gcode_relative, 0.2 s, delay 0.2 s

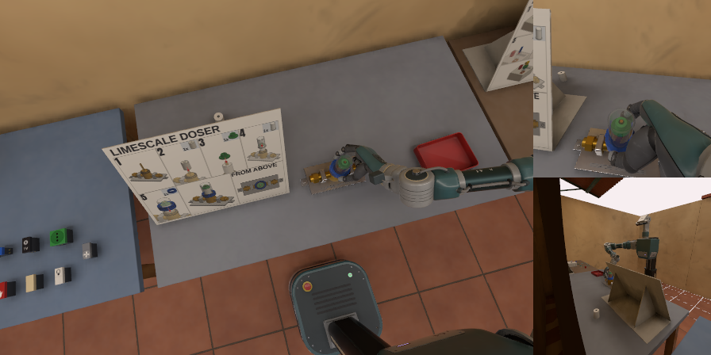R 508 -11 79, 10 53 -84, 98 -20 0, 49, tips 15 15 124, 24 78 125, 6 79 126, -10 42 56, -22 42 51. Base. Camera 324 248 832, 27 -5 -96, -24 -97 -1

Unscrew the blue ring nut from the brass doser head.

G91 G1 X0.4 Y-0.1 Z0.0 A0.0 B0.0 C8.1 S34.5
